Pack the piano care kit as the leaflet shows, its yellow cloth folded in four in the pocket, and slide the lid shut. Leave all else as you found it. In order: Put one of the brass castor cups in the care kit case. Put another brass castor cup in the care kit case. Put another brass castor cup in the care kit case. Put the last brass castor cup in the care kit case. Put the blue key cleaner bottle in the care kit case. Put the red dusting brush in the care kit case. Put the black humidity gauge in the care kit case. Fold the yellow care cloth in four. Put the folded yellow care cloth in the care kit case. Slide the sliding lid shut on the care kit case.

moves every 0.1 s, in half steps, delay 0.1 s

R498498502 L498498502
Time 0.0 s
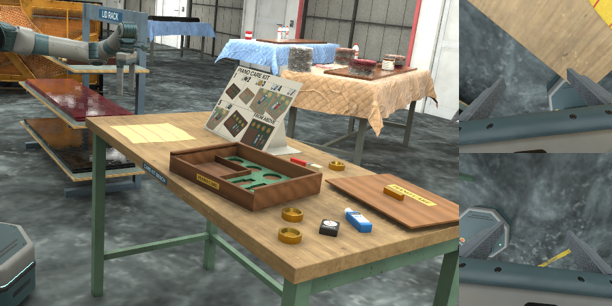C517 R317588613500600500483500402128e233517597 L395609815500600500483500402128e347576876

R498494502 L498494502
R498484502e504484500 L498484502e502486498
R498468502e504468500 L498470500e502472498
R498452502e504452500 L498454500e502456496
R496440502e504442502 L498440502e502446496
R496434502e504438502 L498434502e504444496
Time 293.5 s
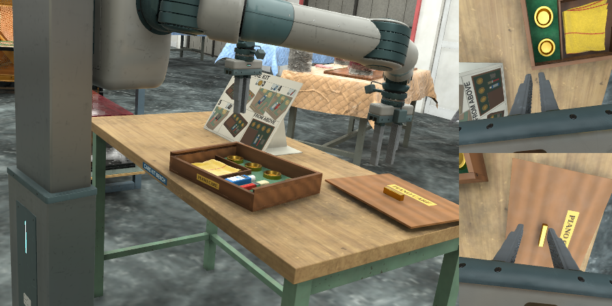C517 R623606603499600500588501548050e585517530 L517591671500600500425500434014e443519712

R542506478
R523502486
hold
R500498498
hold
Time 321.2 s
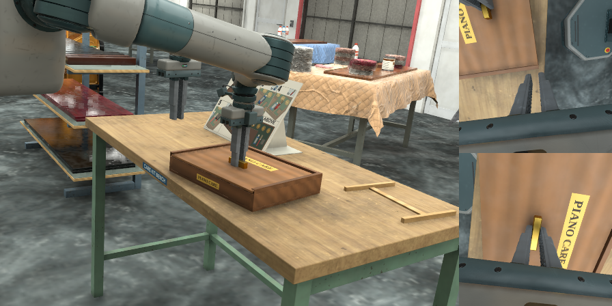C517 R518619613500600500575500566016e524530530 L469591628500600500426500433014e394519670

hold
hold
hold
R498498498500500500524
hold
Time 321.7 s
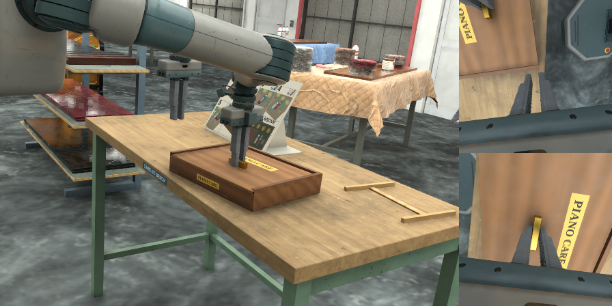C517 R518619613500600500575500566016e524530530 L469591629500600500426500433014e394519670

hold
R498500498
hold
hold
hold
R498484498500500500540 L492496497500500500540
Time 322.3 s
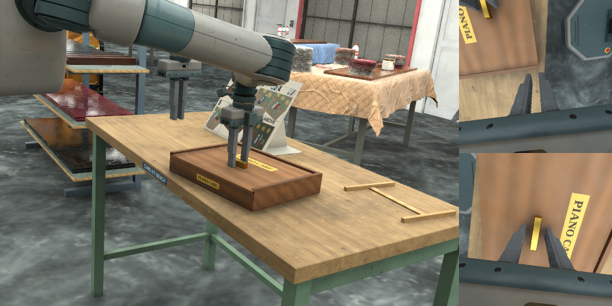C517 R518619613500600500575500566040e524530530 L469591629500600500426500433014e394519670

R498468498 L486494497500500500540
R500446498 L478490494500500500540
R498432498 L473488491500500500525
R497420494 L465486491
R493414487 L461486490
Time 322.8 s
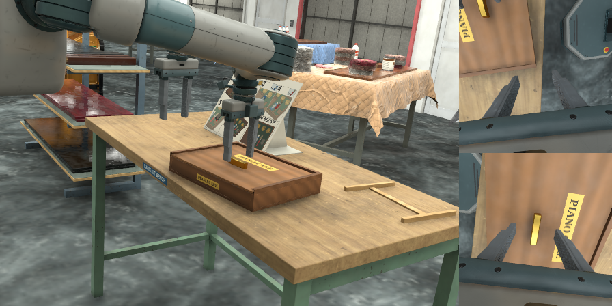C517 R518612612500600500575500566080e526527529 L466590628500600500426500433080e392519671

R485422470e516458479 L459484488
R474434451e522460462 L457484488
R462448432 L457482486
R455458419500500500500 L457484488
R452464415 L459484488
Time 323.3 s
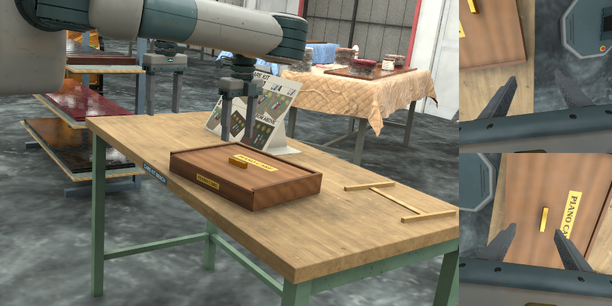C517 R514596606500600500575499566080e530518522 L458587626501600500426500433080e387518673

R452466411 L459484488
R452466411 L459484488
R450466411 L457484488
R450466411 L457484488
R450468413e511482449 L457484488
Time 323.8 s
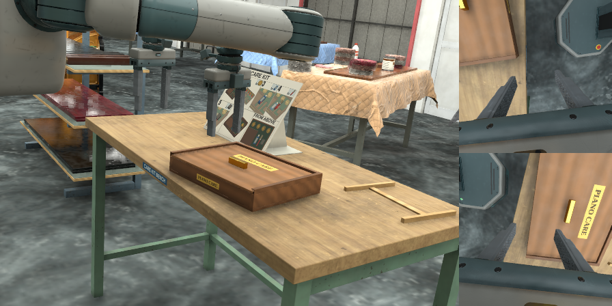C517 R504589587501600501575499566080e535514508 L449584624501600500426500433080e381516675

R450468415e508482453 L459484488
R454470417e506480456 L461486488
R457474424 L463486488
R462476430 L467488489
R469480445 L475490492
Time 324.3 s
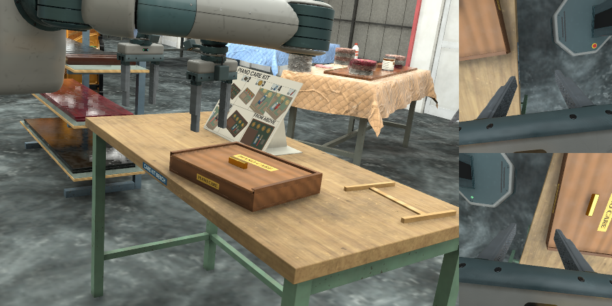C517 R494582569501600501575499566080e537510496 L440581621501600500426500433080e376514677

R478484458 L480492494
R484492474
R491496487 L494496497
hold
R498498498
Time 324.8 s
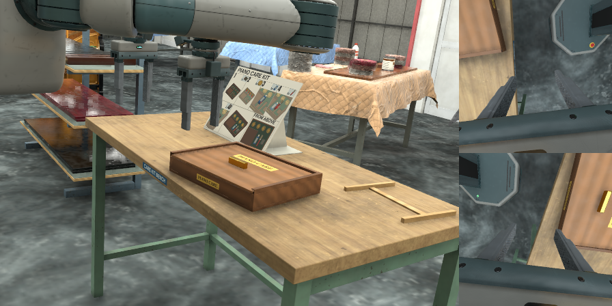C517 R490579561501600501575499566080e537509491 L437579620500600500426500433080e374514677

hold
hold
hold
hold
hold
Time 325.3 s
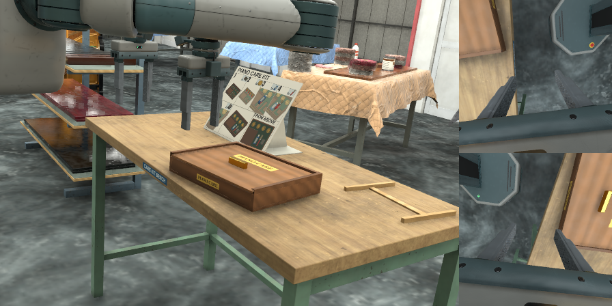C517 R490579561500600500575500566080e537509491 L437579620500600500426500433080e374514677

hold
hold
hold
